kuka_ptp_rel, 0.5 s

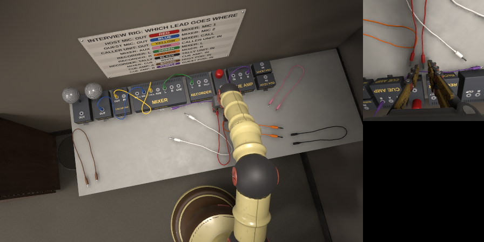R joints -7 31 17 89 1 38 -8, 673 80 82, 8 2 -100, -24 97 0, 26. Torso joints 197. Base. Camera 327 219 1294, 21 3 -98, 11 -99 -1

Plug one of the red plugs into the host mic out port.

PTP_REL {A1 0.22, A2 2.40, A3 2.68, A4 0.56, A5 0.17, A6 -5.65, A7 -0.41}
